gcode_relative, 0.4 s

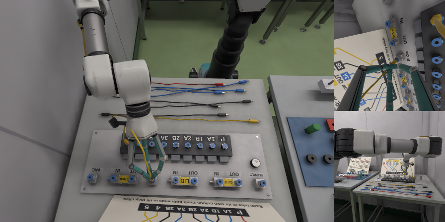R 703 -437 97, 65 6 -75, -54 74 -41, 0, tips 0 -4 199, 2 3 199, -4 3 199. Base. Camera 762 -381 654, -43 0 -90, 3 100 -1

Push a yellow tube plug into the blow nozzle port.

G91 G1 X-0.9 Y-0.7 Z-4.1 A0.0 B0.0 C0.0 S48.8
